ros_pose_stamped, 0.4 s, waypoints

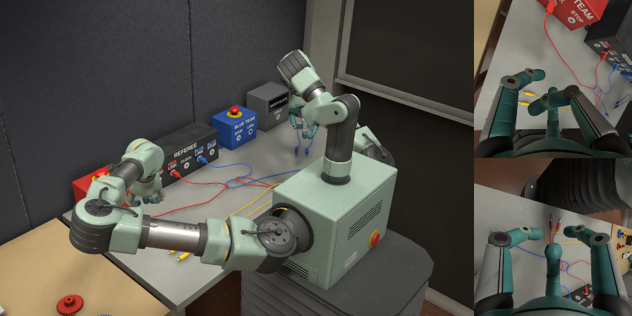R 387 -389 174, -51 45 -74, 37 89 28, 34, tips 0 -27 140, 24 14 146, 18 -10 95. L 515 196 165, 44 -25 -86, 75 -43 50, 33, tips 0 -29 102, 20 -11 147, -19 -11 147. Base. Camera -474 884 1027, 57 -63 -53, -73 -68 1
right_pose: {position: {x: 0.3869, y: -0.3893, z: 0.1742}, orientation: {x: -0.133, y: -0.922, z: -0.198, w: 0.304}}
right_gripper: {position: 0.0344}
right_thumb: {thumb_x: 0.0000, thumb_y: -0.0267, thumb_z: 0.1399}
right_index: {index_x: 0.0244, index_y: 0.0141, index_z: 0.1465}
right_middle: {middle_x: 0.0182, middle_y: -0.0099, middle_z: 0.0952}
left_pose: {position: {x: 0.5147, y: 0.1964, z: 0.1653}, orientation: {x: 0.836, y: 0.483, z: 0.132, w: 0.224}}
left_gripper: {position: 0.0335}
left_thumb: {thumb_x: 0.0000, thumb_y: -0.0287, thumb_z: 0.1022}
left_index: {index_x: 0.0199, index_y: -0.0114, index_z: 0.1467}
left_middle: {middle_x: -0.0195, middle_y: -0.0113, middle_z: 0.1469}
base: {forward: 0.0000, left: 0.0000, turn_left: 0.000}

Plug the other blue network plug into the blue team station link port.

right_pose: {position: {x: 0.3993, y: -0.4111, z: 0.1129}, orientation: {x: 0.069, y: -0.944, z: 0.005, w: 0.323}}
right_gripper: {position: 0.0343}
right_thumb: {thumb_x: 0.0000, thumb_y: -0.0261, thumb_z: 0.1398}
right_index: {index_x: 0.0242, index_y: 0.0139, index_z: 0.1464}
right_middle: {middle_x: 0.0182, middle_y: -0.0099, middle_z: 0.0949}
left_pose: {position: {x: 0.5151, y: 0.1970, z: 0.1654}, orientation: {x: 0.836, y: 0.483, z: 0.132, w: 0.224}}
left_gripper: {position: 0.0331}
left_index: {index_x: 0.0200, index_y: -0.0111, index_z: 0.1470}
left_middle: {middle_x: -0.0196, middle_y: -0.0115, middle_z: 0.1471}
base: {forward: 0.0002, left: 0.0000, turn_left: 0.000}
